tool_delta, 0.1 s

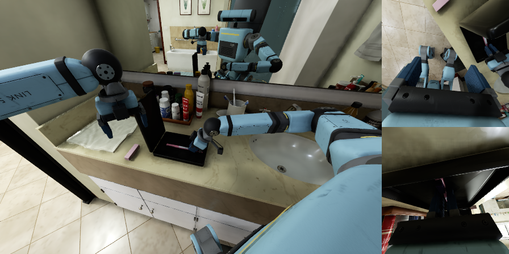R 11 486 420, -46 88 12, -25 0 -97, 10. L -200 258 311, 0 100 0, 86 0 51, 94. Camera 510, 0 64 77, 100 0 0

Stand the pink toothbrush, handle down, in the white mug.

R499500498500500500490 L500500500
